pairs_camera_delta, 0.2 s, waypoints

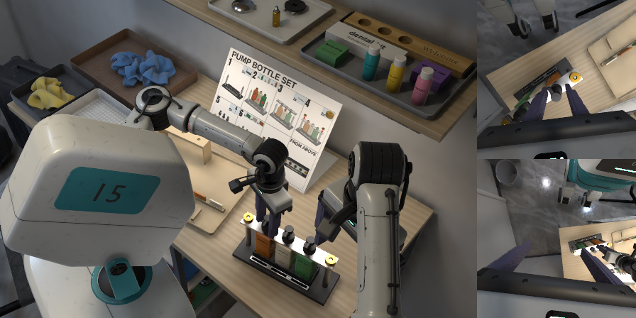R 184 181 850, 1 67 75, -54 -62 57, 128. L 73 167 1289, 1 67 74, -50 -64 58, 46. Base. Camera 1226, -1 -67 -74

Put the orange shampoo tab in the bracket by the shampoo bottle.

R: position x=+0 y=+0 z=+0 | L: position x=+0 y=+0 z=+0 rotation rx=+0.0 ry=+0.1 rz=+0.1 | base forward=+0 left=+0 turn_left=+0.0
